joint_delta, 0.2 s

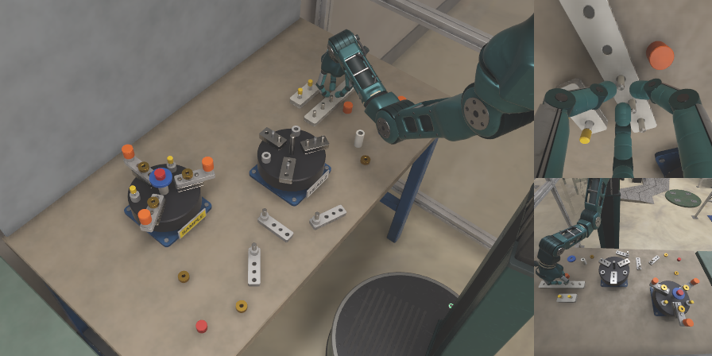R joints 34 34 72 -20 -71 -149, 510 -338 59, 1 0 -100, -42 91 0, 18, tips 0 -17 153, 15 9 152, -15 9 153. Torso joints 698. Camera 120 824 1221, 28 -53 -80, -88 -48 1

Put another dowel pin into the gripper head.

R500504480498516506499i500500500m500500500
